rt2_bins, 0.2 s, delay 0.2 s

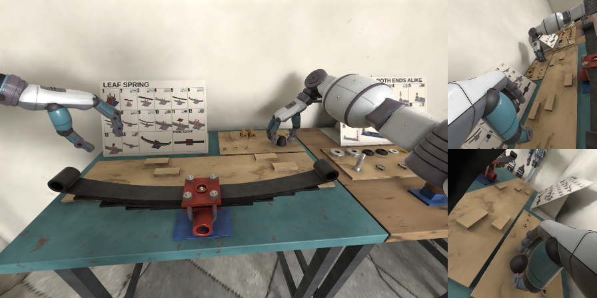R 923 -307 38, 0 0 -100, -2 100 0, 50, tips 21 23 153, 34 93 154, 9 93 154. L 718 298 169, 17 -20 -97, -63 73 -26, 57, tips 21 -19 153, 30 -97 155, 6 -96 155. Base. Head -4 31. Camera 272 -6 388, 85 -6 -52, -7 -100 0

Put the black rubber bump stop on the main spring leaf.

0 128 128 128 128 128 128 174 128 128 128 128 126 128 128 126 128 128 128 128 128 128 128 134 128 128 128 128 128 128 128 128 128 128 128 128 128 128
